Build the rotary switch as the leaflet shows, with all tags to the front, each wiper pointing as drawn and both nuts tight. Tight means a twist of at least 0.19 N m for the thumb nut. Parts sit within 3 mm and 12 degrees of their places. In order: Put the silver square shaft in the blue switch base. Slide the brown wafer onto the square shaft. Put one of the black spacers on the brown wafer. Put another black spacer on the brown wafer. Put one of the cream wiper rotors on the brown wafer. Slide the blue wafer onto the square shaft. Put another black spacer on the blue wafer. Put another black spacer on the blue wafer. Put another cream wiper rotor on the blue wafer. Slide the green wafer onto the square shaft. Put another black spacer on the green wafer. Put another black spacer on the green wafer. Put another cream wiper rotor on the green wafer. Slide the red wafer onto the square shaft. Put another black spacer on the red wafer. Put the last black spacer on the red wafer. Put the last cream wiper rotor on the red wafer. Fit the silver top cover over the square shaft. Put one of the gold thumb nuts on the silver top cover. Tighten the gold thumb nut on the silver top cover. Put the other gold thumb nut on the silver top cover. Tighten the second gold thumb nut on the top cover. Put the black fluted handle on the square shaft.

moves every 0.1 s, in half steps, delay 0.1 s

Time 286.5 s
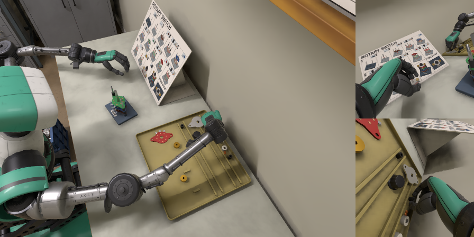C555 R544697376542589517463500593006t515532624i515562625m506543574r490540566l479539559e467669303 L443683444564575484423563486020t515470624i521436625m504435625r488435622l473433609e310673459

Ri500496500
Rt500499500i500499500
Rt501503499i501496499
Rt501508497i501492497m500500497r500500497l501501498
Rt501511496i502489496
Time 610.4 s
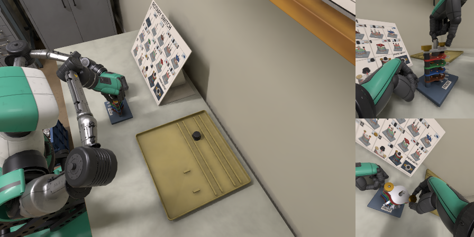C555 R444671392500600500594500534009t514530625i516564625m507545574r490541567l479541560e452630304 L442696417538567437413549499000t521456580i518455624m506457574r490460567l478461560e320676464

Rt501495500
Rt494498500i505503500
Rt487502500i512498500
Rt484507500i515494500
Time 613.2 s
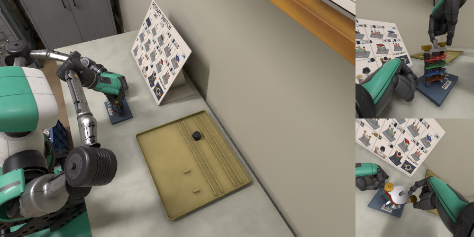C555 R444670392500600500594500534002t500535625i530558625m507545574r490541567l479541560e452630304 L442696417538567437413549499000t521456580i518455624m506457574r490460567l478461560e320676464

R500500500t509506500i496495498
Ri496495498
Rt510505499i495496498
Rt511506498i494496497
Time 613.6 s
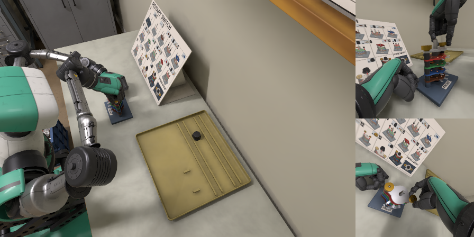C555 R444670392500600500594500534002t502534625i527558625m507545574r490541567l479541560e452630304 L442696417538567437413549499000t521456580i518455624m506457574r490460567l478461560e320676464

Rt512506498i493495497
Rt512507497i494494497
Rt511508498i494493498
Rt510510497
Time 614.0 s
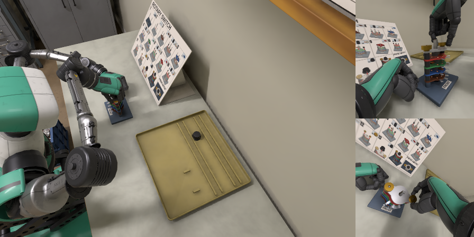C555 R444671392500600500594500534009t510530625i519563625m507545574r490541567l479541560e452630304 L442696417538567437413549499000t521456580i518455624m506457574r490460567l478461560e320676464

Rt505500500i497502500
Rt504497500i499504500
Rt502495500i499506500
Rt500496500i501504500
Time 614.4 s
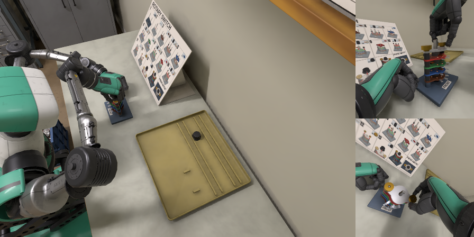C555 R444670392500600500594500534013t515528625i515566625m507545574r490541567l479541560e452630304 L442696417538567437413549499000t521456580i518455624m506457574r490460567l478461560e320676464

Rt492499500i506502500
Rt486503500i513497500
Rt484508500i515493500
Rt489509500i510492500
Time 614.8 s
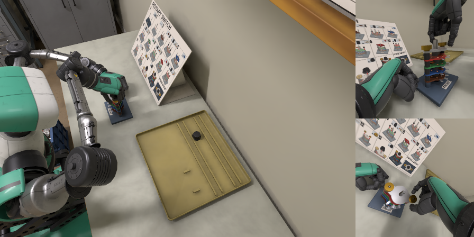C555 R444670392500600500594500534015t506526625i524568626m507545574r490541567l479541560e452630304 L442696417538567437413549499000t521456580i518455624m506457574r490460567l478461560e320676464

Rt498510499i502491499
Rt506510500i496490498
Rt509510500i494490498
Rt509506500i495494498
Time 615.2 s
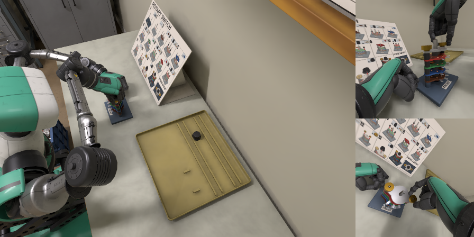C555 R444670392500600500594500534000t501536625i529558625m507545574r490541567l479541560e452630304 L442696417538567437413549499000t521456580i518455624m506457574r490460567l478461560e320676464

Rt509505500
Rt509505499i495495497
Rt510505499i494495498
Rt511506498i494495498
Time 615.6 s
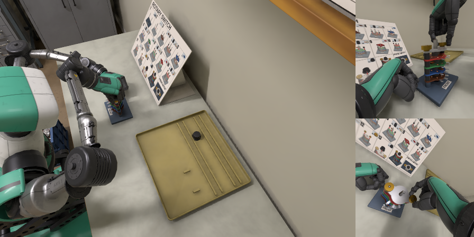C555 R444670392500600500594500534004t503534625i526560625m507545574r490541567l479541560e452630304 L442696417538567437413549499000t521456580i518455624m506457574r490460567l478461560e320676464

Rt512507498i494494498
Rt511508497i494493497
Rt510510497
Rt508511497
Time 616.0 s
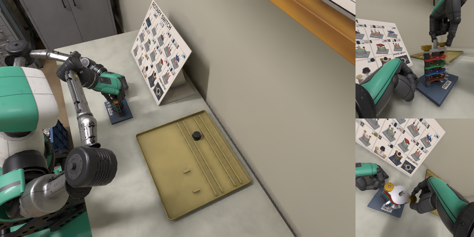C555 R444670392500600500594500534010t512530625i518563625m507545574r490541567l479541560e452630304 L442696417538567437413549499000t521456580i518455624m506457574r490460567l478461560e320676464

Rt504499500i498503500
Rt503496500i499506500
Rt501496500
Rt495497500i504503500
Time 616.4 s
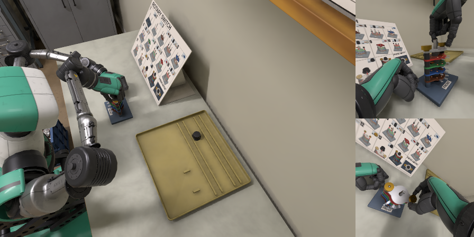C555 R444670392500600500594500534014t516527625i515567625m507545574r490541567l479541560e452630304 L442696417538567437413549499000t521456580i518455624m506457574r490460567l478461560e320676464

Rt488501500i510499500
Rt484506500i515495500
Rt486508499i513493500
Rt494509499i505492499
